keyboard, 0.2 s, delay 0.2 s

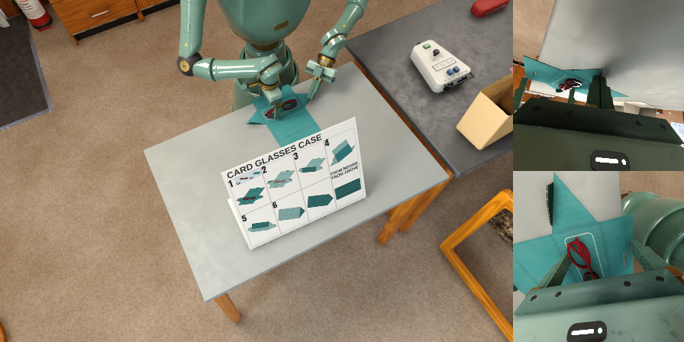R -20 1182 921, -2 100 5, -45 -5 89, 110. L 141 1184 957, -37 74 -57, 84 0 -55, 0. Base. Camera 1201, -5 88 47, 100 6 0

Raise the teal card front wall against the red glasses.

R> a1 w1 L> x1
